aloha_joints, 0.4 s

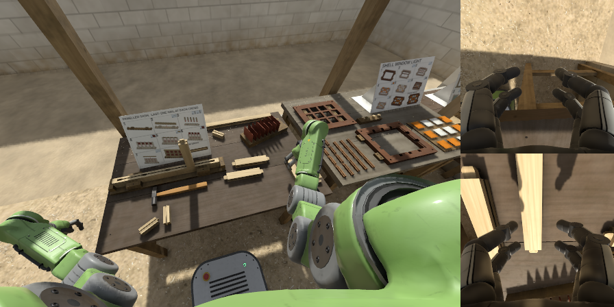R joints 34 13 30 62 131 133 6, 479 -471 819, 0 0 -100, -1 100 0, 56, tips 19 -36 147, 18 36 147, -18 36 147, -18 -36 147. L joints 52 16 20 59 146 106 -85, 400 605 759, 9 12 -99, 100 0 9, 50, tips 18 33 147, 18 -33 146, -18 -33 146, -18 33 147. Torso joints 700. Base. Head -14 53. Camera 100 -20 1540, 59 -15 -79, -24 -97 0
[0.902, 0.279, 0.356, 1.038, 2.553, 1.848, -1.479, 0.40, 0.018, 0.033, 0.147, 0.018, -0.033, 0.146, -0.018, -0.033, 0.146, -0.018, 0.033, 0.147, 0.599, 0.234, 0.517, 1.086, 2.287, 2.324, 0.109, 0.44, 0.019, -0.036, 0.147, 0.018, 0.036, 0.147, -0.018, 0.036, 0.147, -0.018, -0.036, 0.147, 0.700, 0.000, 0.000, 0.000, -0.247, 0.919]

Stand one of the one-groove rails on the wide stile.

[0.902, 0.281, 0.355, 1.036, 2.553, 1.847, -1.478, 0.40, 0.018, 0.033, 0.147, 0.018, -0.033, 0.146, -0.018, -0.033, 0.146, -0.018, 0.033, 0.147, 0.598, 0.234, 0.517, 1.086, 2.286, 2.324, 0.109, 0.44, 0.019, -0.036, 0.147, 0.018, 0.036, 0.147, -0.018, 0.036, 0.147, -0.018, -0.036, 0.147, 0.700, -0.015, -0.009, 0.001, -0.247, 0.919]
